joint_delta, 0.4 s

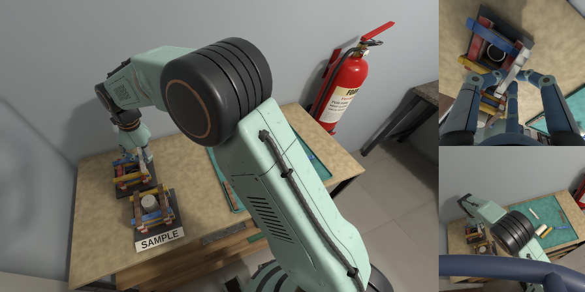R joints -28 34 81 0 57 116, 502 281 994, 0 7 -100, 2 -100 -7, 16, tips 0 -18 147, 12 9 145, -11 9 146. Torso joints 287. Base. Head -22 51. Camera 42 182 1533, 59 -23 -77, -37 -93 0

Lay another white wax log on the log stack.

R495509500506488513485t500508497i497495498m503495498 B500500500 E500500
